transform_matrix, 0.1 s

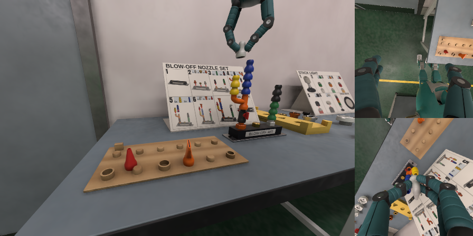R 473 -282 267, 6 1 -100, 76 64 5, 8, tips 0 -12 145, 12 13 146, -12 13 147. L 464 246 338, 0 0 -100, 0 -100 0, 126, tips 0 75 145, 12 -74 147, -12 -74 147. Base. Head -16 15. Camera 189 -25 165, 93 -26 -26, -27 -96 0
right matrix: -0.642 0.764 0.063 0.473 0.766 0.643 0.005 -0.282 -0.036 0.052 -0.998 0.267; gripper: 0.008; thumb: 0.000 -0.012 0.145; index: 0.012 0.013 0.146; middle: -0.012 0.013 0.147
left matrix: 1.000 0.001 -0.002 0.464 0.001 -1.000 0.001 0.246 -0.002 -0.001 -1.000 0.338; gripper: 0.126; thumb: 0.000 0.075 0.145; index: 0.012 -0.074 0.147; middle: -0.012 -0.074 0.147
base: 0.000 0.000 0.000
head: -0.273 0.261

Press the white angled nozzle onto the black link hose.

right matrix: -0.514 0.855 0.074 0.474 0.857 0.515 0.001 -0.330 -0.038 0.064 -0.997 0.290; gripper: 0.000; thumb: 0.000 0.008 0.135; index: 0.012 -0.004 0.138; middle: -0.012 -0.006 0.138
left matrix: 1.000 0.001 -0.001 0.464 0.001 -1.000 0.001 0.245 -0.001 -0.001 -1.000 0.338
